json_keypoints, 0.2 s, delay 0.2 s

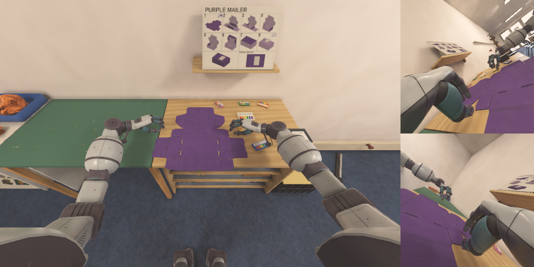R 707 -223 852, 28 59 -76, 32 69 65, 19, tips 22 39 153, 30 78 155, 6 78 154. L 706 261 880, 28 -55 -79, -39 68 -62, 19, tips 22 -38 153, 30 -78 154, 6 -78 154. Base. Head 0 50. Camera 105 0 1544, 64 0 -77, 0 -100 0
{"right": {"points": [674.1, -294.0, 943.5, 701.0, -236.7, 839.7, 713.5, -209.8, 865.1], "thumb": [21.7, 38.6, 152.9], "index": [29.9, 77.7, 154.8], "middle": [5.8, 78.3, 154.4]}, "left": {"points": [672.8, 327.1, 974.0, 698.7, 274.1, 867.6, 713.9, 247.4, 891.8], "thumb": [21.7, -38.4, 153.1], "index": [29.7, -77.5, 154.3], "middle": [5.9, -78.4, 154.3]}, "base": [0.0, 0.0, 0.000], "head": [-0.001, 0.874]}

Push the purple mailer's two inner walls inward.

{"right": {"points": [675.4, -294.6, 916.0, 701.6, -238.3, 811.4, 714.4, -210.5, 837.2], "thumb": [21.7, 37.8, 153.1], "index": [29.8, 77.7, 155.0], "middle": [5.8, 79.1, 154.5]}, "left": {"points": [682.1, 311.2, 927.8, 708.7, 255.4, 823.0, 722.0, 227.7, 848.8], "thumb": [21.8, -37.7, 153.3], "index": [29.6, -77.8, 154.3], "middle": [5.9, -79.0, 154.5]}, "base": [-0.1, 0.2, 0.000]}
